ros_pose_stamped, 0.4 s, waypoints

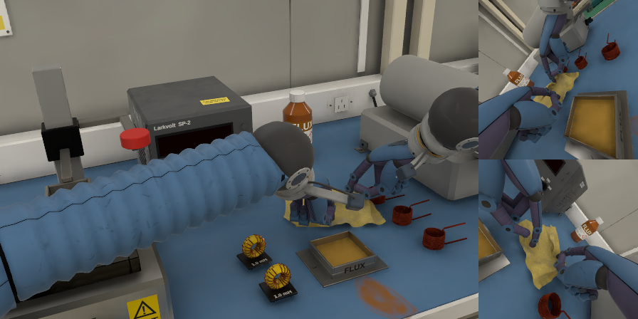R 741 -177 9, 8 -3 -100, 98 18 8, 0, tips 35 90 107, 30 118 142, 6 31 68, -9 29 61. L 718 -21 6, 6 -6 -100, -74 67 -8, 0, tips 34 -90 106, 30 -119 142, 6 -31 68, -9 -28 61. Camera 144 291 463, 86 -29 -43, -35 -94 -5
right_pose: {position: {x: 0.7410, y: -0.1766, z: 0.0094}, orientation: {x: 0.640, y: 0.767, z: 0.016, w: 0.040}}
right_gripper: {position: 0.0000}
right_thumb: {thumb_x: 0.0349, thumb_y: 0.0898, thumb_z: 0.1067}
right_index: {index_x: 0.0300, index_y: 0.1181, index_z: 0.1422}
right_middle: {middle_x: 0.0058, middle_y: 0.0309, middle_z: 0.0675}
right_ring: {ring_x: -0.0086, ring_y: 0.0286, ring_z: 0.0611}
left_pose: {position: {x: 0.7175, y: -0.0209, z: 0.0058}, orientation: {x: -0.405, y: 0.913, z: -0.039, w: 0.017}}
left_gripper: {position: 0.0000}
left_thumb: {thumb_x: 0.0343, thumb_y: -0.0898, thumb_z: 0.1064}
left_index: {index_x: 0.0296, index_y: -0.1187, index_z: 0.1418}
left_middle: {middle_x: 0.0058, middle_y: -0.0307, middle_z: 0.0678}
left_ring: {ring_x: -0.0086, ring_y: -0.0284, ring_z: 0.0614}

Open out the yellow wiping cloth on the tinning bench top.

right_pose: {position: {x: 0.7518, y: -0.1896, z: 0.0071}, orientation: {x: 0.653, y: 0.755, z: 0.003, w: 0.050}}
right_thumb: {thumb_x: 0.0351, thumb_y: 0.0897, thumb_z: 0.1068}
right_index: {index_x: 0.0280, index_y: 0.1165, index_z: 0.1421}
right_middle: {middle_x: 0.0058, middle_y: 0.0309, middle_z: 0.0674}
right_ring: {ring_x: -0.0086, ring_y: 0.0278, ring_z: 0.0617}
left_pose: {position: {x: 0.7165, y: -0.0197, z: 0.0014}, orientation: {x: -0.406, y: 0.913, z: -0.026, w: 0.014}}
left_thumb: {thumb_x: 0.0344, thumb_y: -0.0897, thumb_z: 0.1064}
left_index: {index_x: 0.0286, index_y: -0.1077, index_z: 0.1447}
left_middle: {middle_x: 0.0058, middle_y: -0.0307, middle_z: 0.0677}
left_ring: {ring_x: -0.0086, ring_y: -0.0284, ring_z: 0.0616}
